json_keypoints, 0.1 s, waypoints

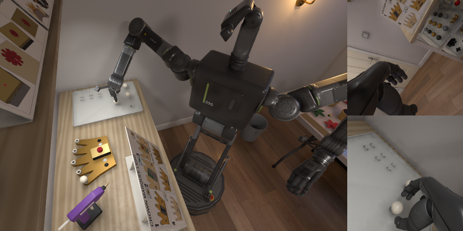R 95 -656 82, 1 0 -100, -49 -87 -1, 46, tips 15 16 124, 24 77 125, 7 77 125, -10 40 66, -21 39 60. L 113 434 162, 36 27 -89, -77 63 -11, 60, tips 15 -9 124, 21 -84 125, 4 -84 125, -12 -85 122, -27 -84 111. Base. Camera 632 90 896, -58 -31 -75, -53 85 5
{"right": {"points": [94.5, -656.4, 201.7, 111.6, -627.5, 81.9, 79.4, -684.9, 81.5], "thumb": [14.7, 16.1, 124.3], "index": [23.7, 76.9, 125.2], "middle": [6.5, 77.0, 125.3], "ring": [-9.7, 40.0, 66.1], "little": [-21.5, 38.7, 59.6]}, "left": {"points": [70.1, 401.0, 269.6, 81.9, 459.0, 157.8, 143.5, 408.6, 166.8], "thumb": [15.3, -9.3, 124.4], "index": [21.0, -84.5, 125.4], "middle": [4.1, -84.2, 125.1], "ring": [-12.4, -85.1, 121.6], "little": [-26.6, -83.6, 110.7]}, "base": [0.0, 0.0, 0.000]}

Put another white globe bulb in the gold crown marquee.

{"right": {"points": [87.5, -658.5, 201.0, 104.1, -630.1, 81.1, 72.4, -686.7, 80.9], "thumb": [14.3, 16.3, 124.3], "index": [24.1, 77.1, 125.1], "ring": [-9.8, 40.1, 65.5], "little": [-21.3, 38.6, 59.7]}, "left": {"points": [71.0, 401.8, 269.2, 82.9, 459.6, 157.3, 144.4, 409.3, 166.4], "thumb": [15.4, -9.0, 124.4], "index": [21.0, -84.1, 125.6], "middle": [4.1, -84.0, 124.8], "ring": [-12.5, -86.8, 121.6], "little": [-27.5, -86.8, 109.2]}, "base": [0.0, -0.3, 0.000]}
